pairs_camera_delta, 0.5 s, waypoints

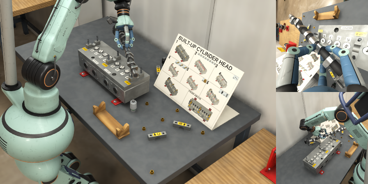R -58 -221 1757, 9 99 -10, -19 11 98, 22, tips 0 -25 145, 13 11 146, -11 11 146. Base. Camera 1988, 1 -78 -62

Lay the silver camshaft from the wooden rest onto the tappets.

position x=-77 y=-35 z=+58 rotation rx=+0.1 ry=-20.0 rz=-15.5 grip=-1 thumb thumb_x=+0 thumb_y=+28 thumb_z=-15 index index_x=-35 index_y=-24 index_z=-32 middle middle_x=+35 middle_y=-24 middle_z=-32
